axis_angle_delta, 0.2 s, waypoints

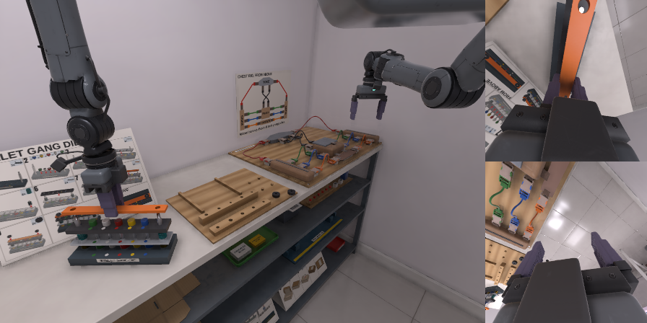R 590 -188 258, 0 0 -100, 0 -100 0, 94. L 67 608 148, 0 0 -100, -100 -8 0, 26. Base. Camera -407 239 490, 91 8 -40, 8 -100 -2

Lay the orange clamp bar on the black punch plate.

right position: 0.0 0.0 0.0
left position: 0.1 0.1 -0.1; gripper: 0.0
base: 0.0 0.0 0.0
